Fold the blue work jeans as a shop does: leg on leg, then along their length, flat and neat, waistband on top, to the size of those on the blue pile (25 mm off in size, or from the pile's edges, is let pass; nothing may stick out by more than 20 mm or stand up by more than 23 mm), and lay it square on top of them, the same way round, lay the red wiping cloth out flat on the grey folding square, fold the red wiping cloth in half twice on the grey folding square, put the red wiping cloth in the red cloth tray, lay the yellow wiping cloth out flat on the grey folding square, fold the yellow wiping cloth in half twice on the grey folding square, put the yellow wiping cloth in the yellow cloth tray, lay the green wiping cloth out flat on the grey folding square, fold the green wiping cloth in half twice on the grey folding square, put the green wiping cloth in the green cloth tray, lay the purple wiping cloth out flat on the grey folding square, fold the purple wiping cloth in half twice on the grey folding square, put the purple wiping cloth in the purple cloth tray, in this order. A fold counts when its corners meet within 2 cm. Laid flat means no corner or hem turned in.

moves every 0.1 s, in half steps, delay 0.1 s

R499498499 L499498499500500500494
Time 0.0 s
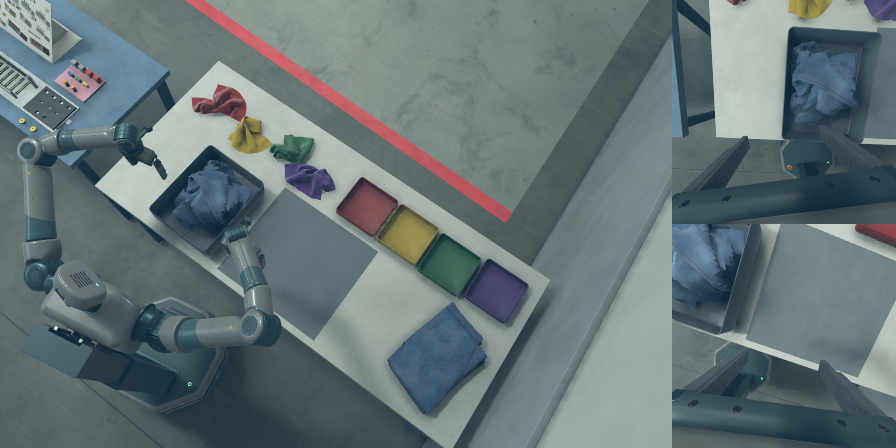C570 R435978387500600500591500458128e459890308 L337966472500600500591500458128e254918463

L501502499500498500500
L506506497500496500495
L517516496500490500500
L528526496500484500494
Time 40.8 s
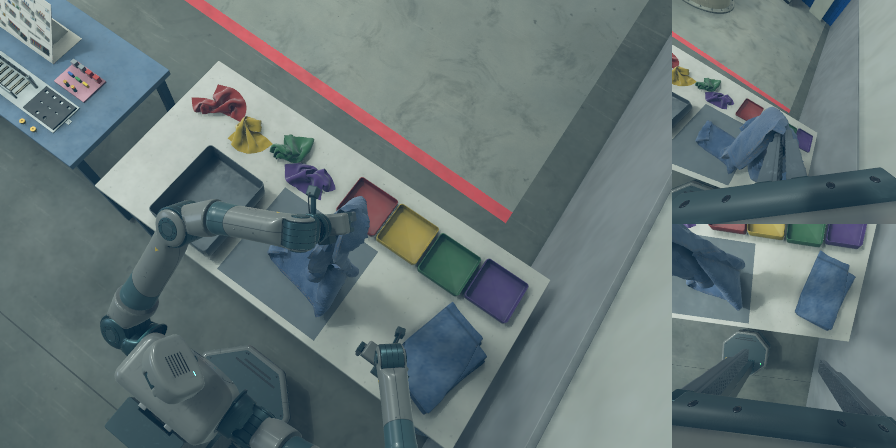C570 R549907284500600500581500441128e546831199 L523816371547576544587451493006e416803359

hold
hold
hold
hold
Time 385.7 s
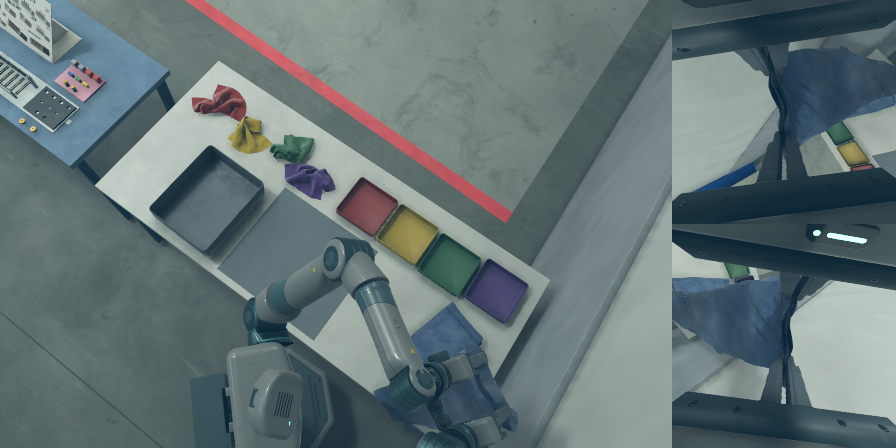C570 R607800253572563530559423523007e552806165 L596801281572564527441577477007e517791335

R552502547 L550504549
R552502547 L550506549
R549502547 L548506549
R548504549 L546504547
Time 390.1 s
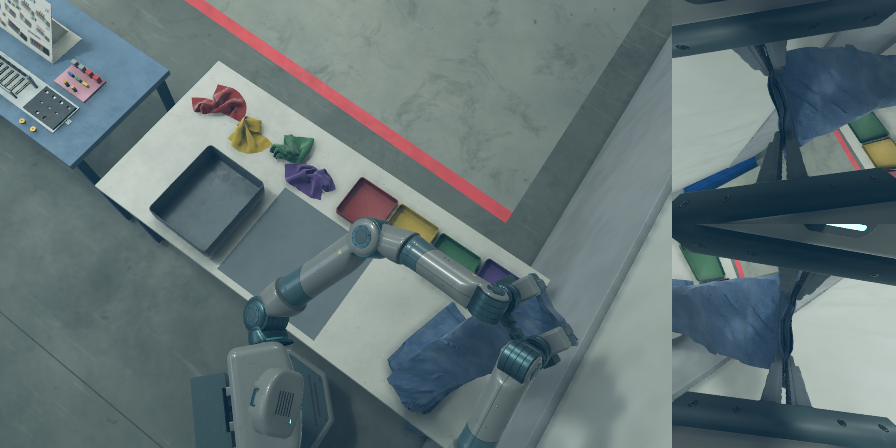C570 R654813299571561534556421525007e569817214 L641814327573562531444579475007e533810354

hold
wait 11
R497492500 L500492500
R500490503 L502488504
R506484508 L507484507
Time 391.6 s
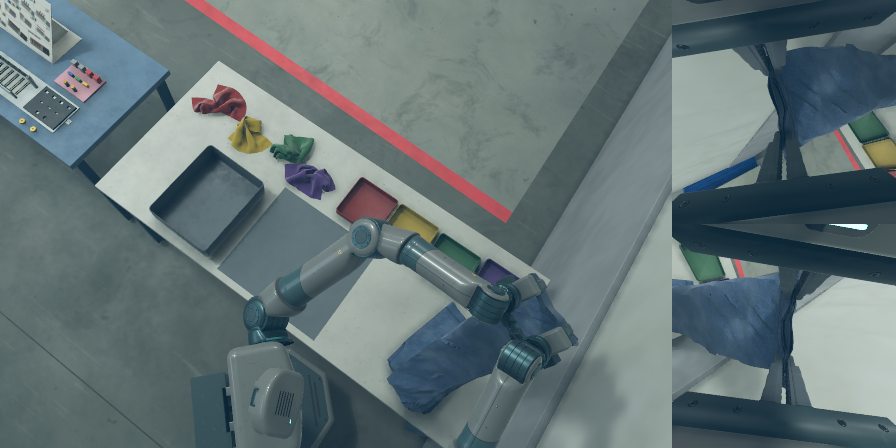C570 R654813299571561534556421525007e569817214 L642814327573562531444579475007e533810354

R509482511 L509482511e508498480
R510482512 L510482509
R508484510 L508482510
L504486504501500499500
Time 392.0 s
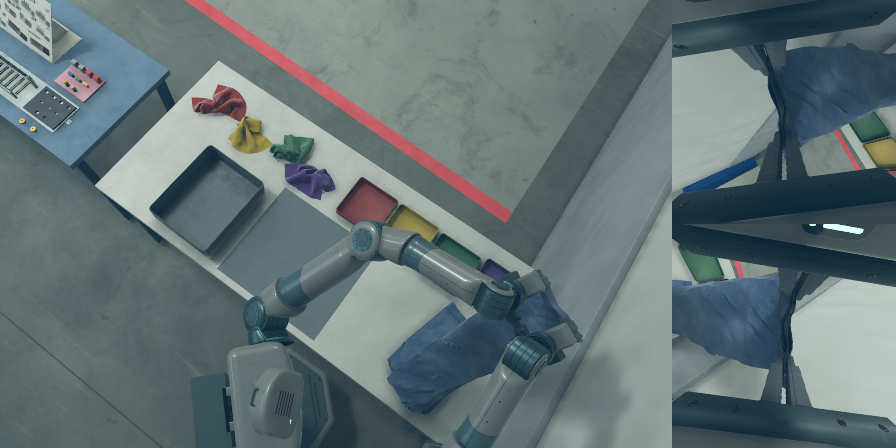C570 R656811301571562534556421526007e567817219 L644812329572562531444578474007e534810352

R499490499
hold
hold
hold
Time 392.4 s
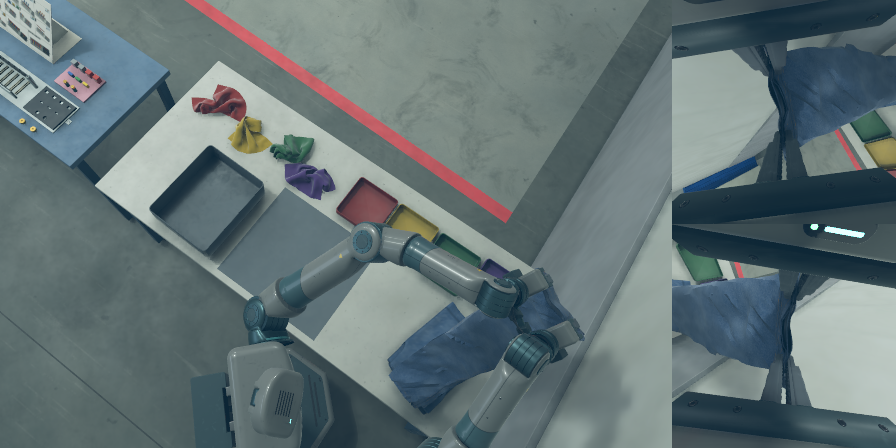C570 R657810302571562534556421526007e566816222 L645811329572562531444578474007e534809351

hold
hold
hold
hold
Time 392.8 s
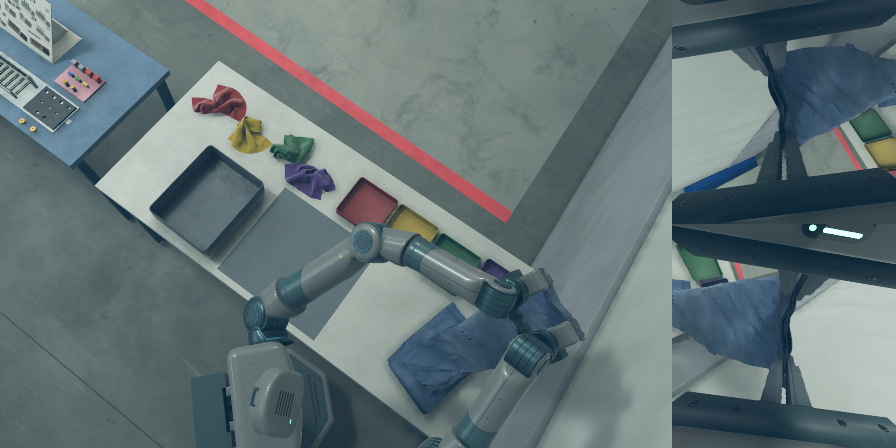C570 R657810302571562534556421526007e566816222 L645811329572562531444579475007e534809351

hold
hold
hold
hold
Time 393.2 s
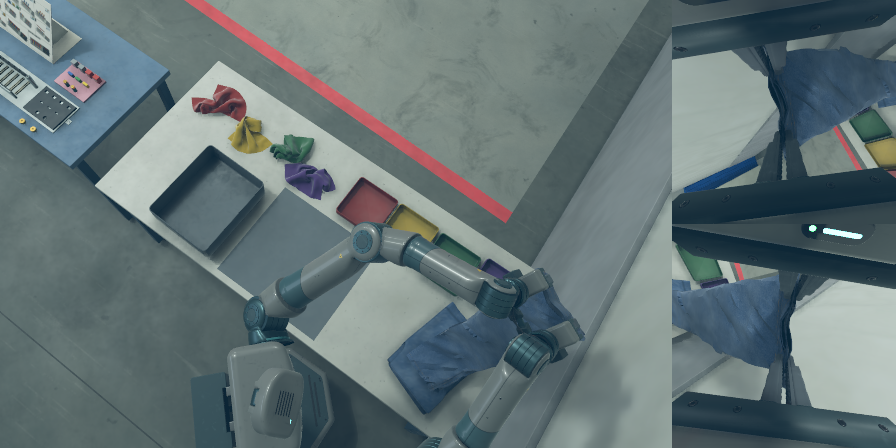C570 R657810302571561534556421526007e566816222 L645811329572562531444579475007e534809351

hold
hold
hold
hold
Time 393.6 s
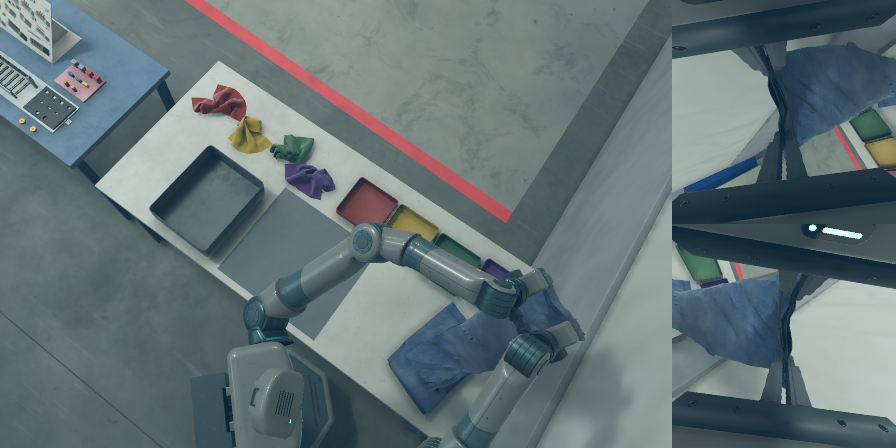C570 R657810302571561534556421526007e566816222 L645811329572562531444579475007e534809351

hold
hold
hold
hold
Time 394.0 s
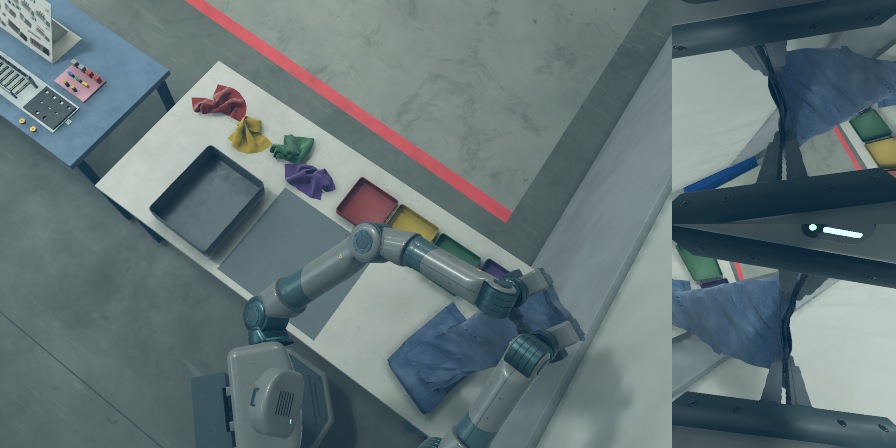C570 R657810302571561534556421525007e566816222 L645811329572562531444579475007e534809351

hold
hold
hold
hold
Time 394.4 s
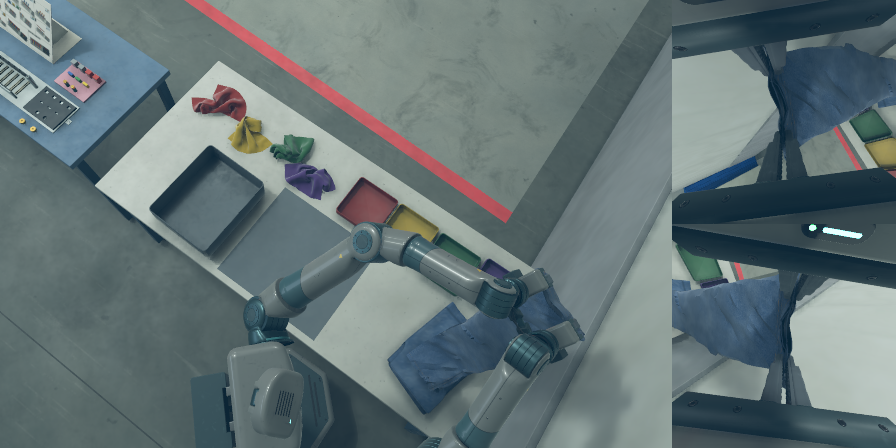C570 R657810302571561534556421526007e566816222 L645811329572562531444579475007e534809351

hold
hold
hold
hold
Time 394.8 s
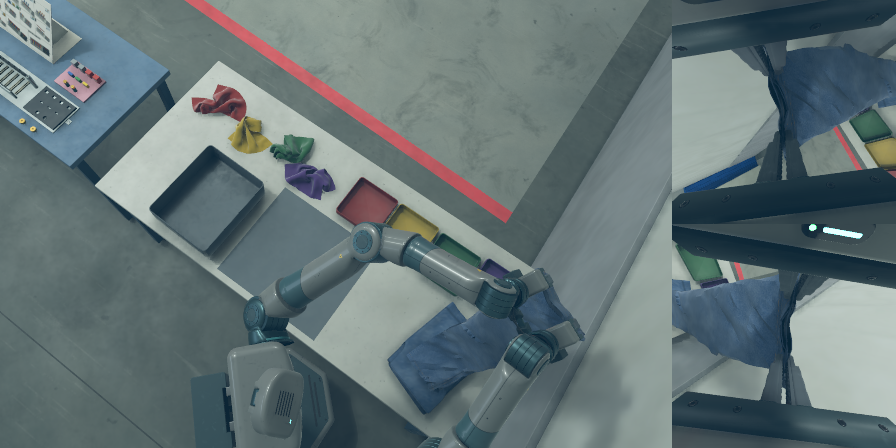C570 R657810302571561534556421526007e566816222 L645811329572562531444579475007e534809351

hold
hold
hold
hold
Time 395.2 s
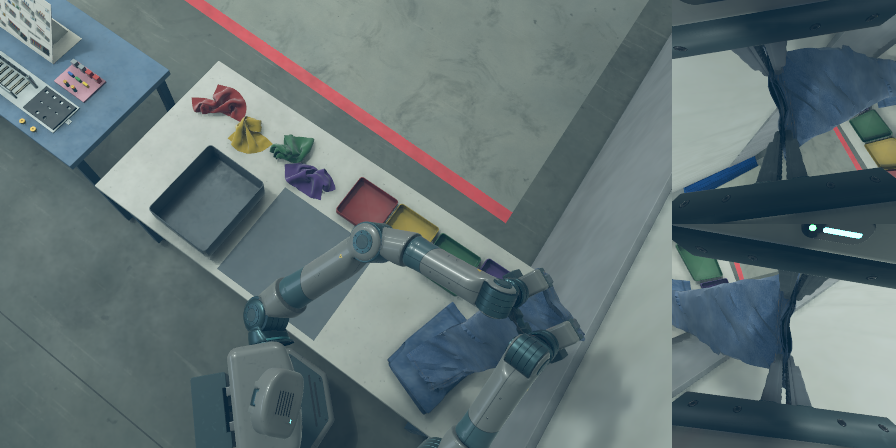C570 R657810302571561534556421526007e566816222 L645811329572562531444579475007e534809351

hold
hold
hold
hold
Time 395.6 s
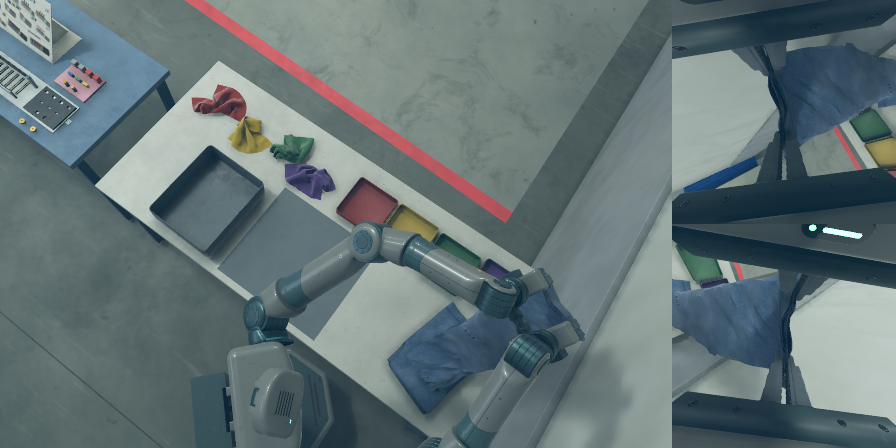C570 R657810302571561534556421526007e566816222 L645811329572562531444579475007e534809351

hold
hold
hold
hold
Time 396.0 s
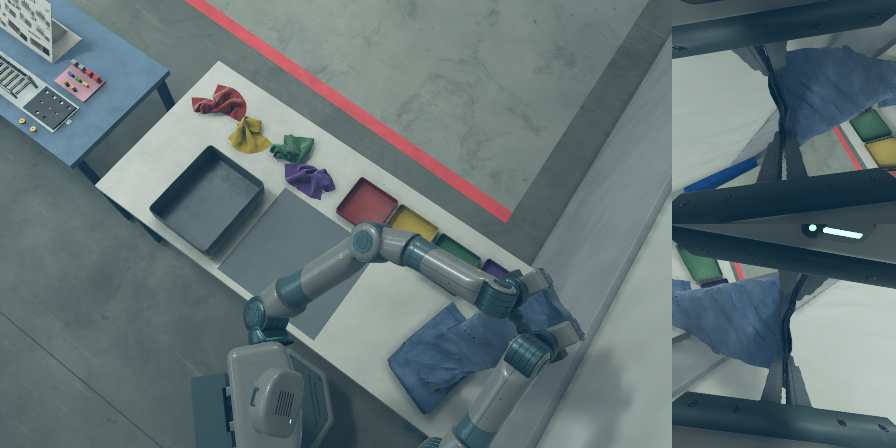C570 R657810302571561534556421526007e566816222 L645811329572562531444579475007e534809351

hold
hold
hold
hold
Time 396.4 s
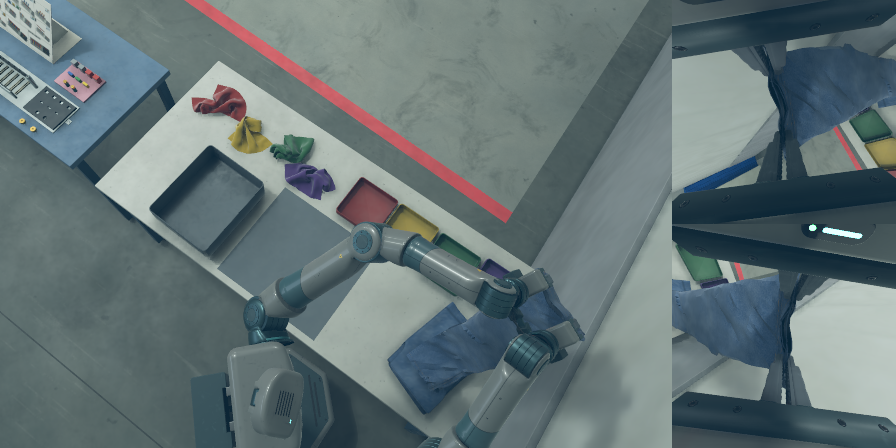C570 R657810302571561534556421526007e566816222 L645811329572562531444579475007e534809351

hold
hold
hold
hold
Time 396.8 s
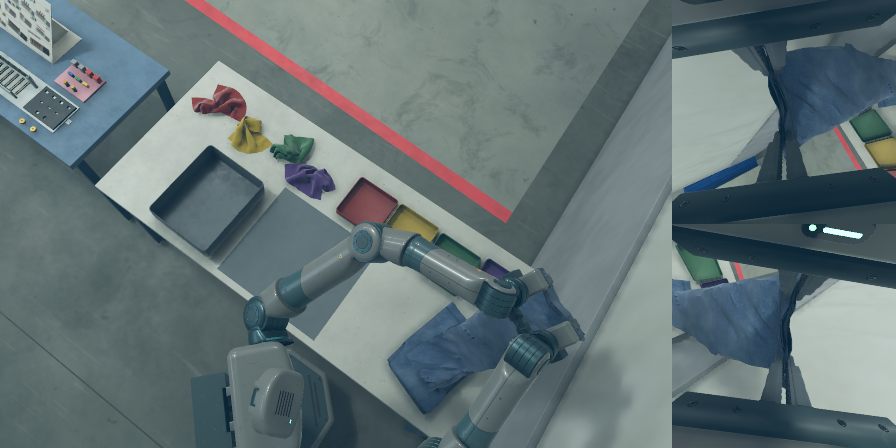C570 R657810302571561534556421526007e566816222 L645811329572562531444579475007e534809351

hold
hold
hold
hold
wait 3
